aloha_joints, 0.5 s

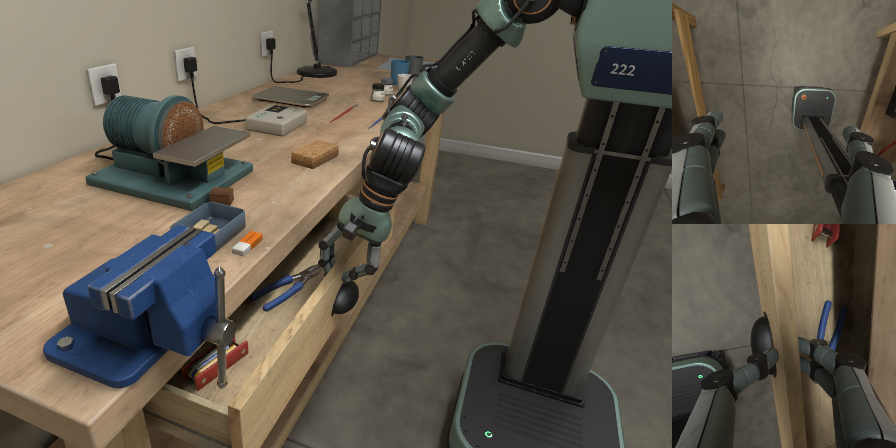R joints -10 38 112 18 -95 103, 399 -452 93, 12 -31 -94, -6 -95 30, 14, tips 0 -13 144, 12 17 147, -12 18 146. L joints 19 142 129 -37 78 -67, 313 326 519, 0 0 -100, 0 -100 0, 126, tips 0 75 145, 12 -74 147, -12 -74 147. Torso joints 721. Camera 1059 -210 577, -82 -32 -48, -38 92 4
[0.329, 2.474, 2.249, -0.641, 1.353, -1.163, 1.00, 0.000, 0.075, 0.145, 0.012, -0.074, 0.147, -0.012, -0.074, 0.147, -0.167, 0.657, 1.956, 0.317, -1.653, 1.803, 0.11, 0.000, -0.013, 0.144, 0.012, 0.017, 0.147, -0.012, 0.018, 0.146, 0.721]

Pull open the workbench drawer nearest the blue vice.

[0.329, 2.468, 2.247, -0.645, 1.357, -1.160, 1.00, 0.000, 0.075, 0.145, 0.012, -0.074, 0.147, -0.012, -0.074, 0.147, -0.121, 0.286, 2.042, -0.032, -1.801, 1.647, 0.00, 0.000, -0.005, 0.140, 0.012, 0.001, 0.141, -0.012, 0.002, 0.141, 0.721]
